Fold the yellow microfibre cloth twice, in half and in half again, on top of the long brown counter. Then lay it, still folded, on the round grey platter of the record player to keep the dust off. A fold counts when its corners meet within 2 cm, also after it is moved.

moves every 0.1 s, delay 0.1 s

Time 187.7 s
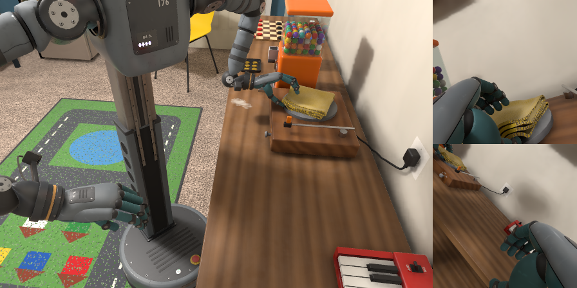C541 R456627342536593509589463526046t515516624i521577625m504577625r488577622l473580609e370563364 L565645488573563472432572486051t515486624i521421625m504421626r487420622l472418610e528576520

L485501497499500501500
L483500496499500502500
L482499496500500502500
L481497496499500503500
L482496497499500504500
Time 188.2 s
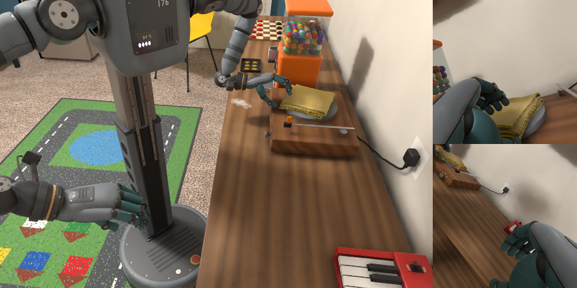C541 R456627342536593509589463526046t515516624i521577625m504577625r488577622l473580609e370563364 L557645486571565472430570486051t515486624i521421625m504421626r487420622l472418610e525577521

L484495497499500505500
L485493497499500506500
L486490497500500507500
L487488496500499509500
L489486496500498511500
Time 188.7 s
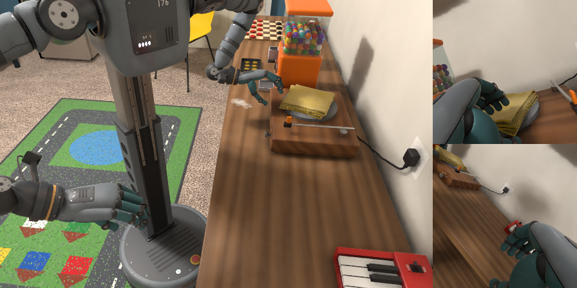C541 R456627342536593509589463526046t515516624i521577625m504577625r488577622l473580609e370563364 L548640484561574471421559484051t515486624i521421625m504421626r487420622l472418610e528572521

L491485497501498511500
L493484497501498511500
L494484497500498512500
L494485497501499511500
L495488498501499509500
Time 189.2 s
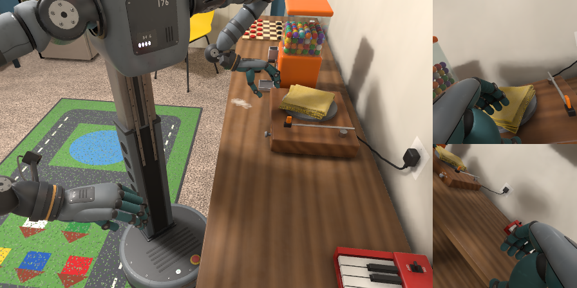C541 R456627342536593509589463526046t515516624i521577625m504577625r488577622l473580609e370563364 L545633482546585475411542482051t515486624i521421625m504421626r487420622l472418610e540559513

Re504506497 L497492499500499507500e516479482
L498496499500500504500
L498498500
hold
hold
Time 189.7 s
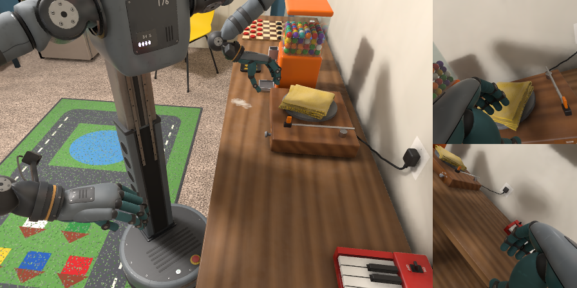C541 R456627342536593509589463526046t515516624i521577625m504577625r488577622l473580609e370563365 L544630482538589476408534482051t515486624i521421625m504421626r487420622l472418610e544554509

hold
hold
hold
hold
hold
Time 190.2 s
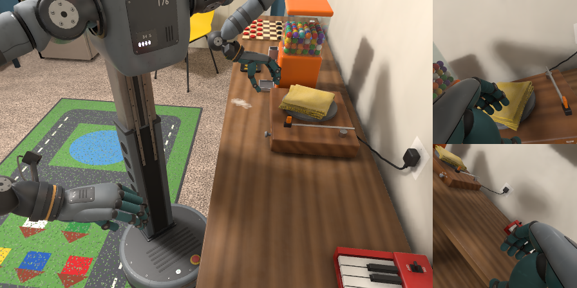C541 R456627342536593509589463526046t515516624i521577625m504577625r488577622l473580609e370563365 L544630482538589476408535482051t515486624i521421625m504421626r487420622l472418610e544555509

hold
hold
hold
hold
hold
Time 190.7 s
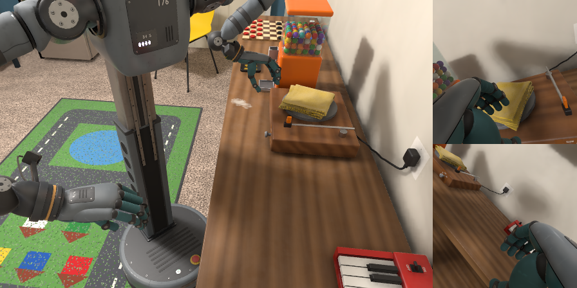C541 R456627342536593509589463526046t515516624i521577625m504577625r488577622l473580609e370563365 L544630482538589476408535482051t515486624i521421625m504421626r487420622l472418610e544555509

done
